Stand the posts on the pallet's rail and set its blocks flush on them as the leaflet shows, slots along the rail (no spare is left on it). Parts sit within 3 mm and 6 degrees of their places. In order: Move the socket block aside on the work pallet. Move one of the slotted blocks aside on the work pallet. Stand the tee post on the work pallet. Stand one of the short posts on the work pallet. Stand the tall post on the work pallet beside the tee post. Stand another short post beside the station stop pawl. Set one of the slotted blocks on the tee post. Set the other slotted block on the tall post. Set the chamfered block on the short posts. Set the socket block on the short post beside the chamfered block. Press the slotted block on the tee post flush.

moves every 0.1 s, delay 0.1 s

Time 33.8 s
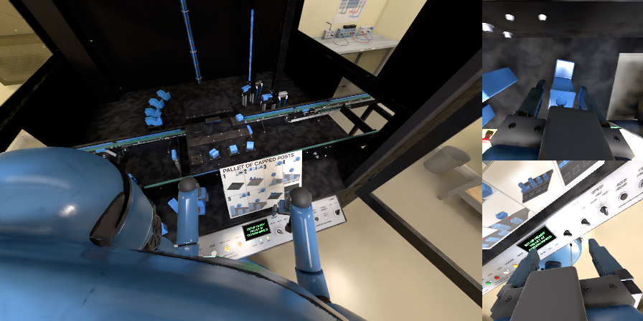C553 R550689312501600509599500487094e553655230 L445706338499599517600500509064e455654249 E522553

hold
hold
L500499500501500500460
L500499499501500500460
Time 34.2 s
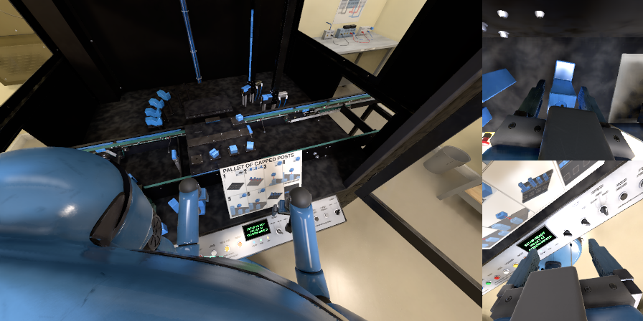C553 R550689312501600509599500487094e553655230 L445708338498598517600500509064e455654249 E522553

L500500499500500500460
L500500500500500500460
L500500501500500500460
L500500500500500500490
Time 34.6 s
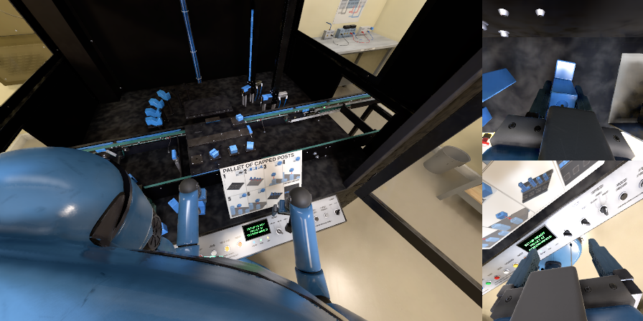C553 R550689312501600509599500487094e553655230 L445708338499598518600500509042e455654249 E522553

L500499500500500500490
L500495500500500500490
L500491500
L500487500
L500485500
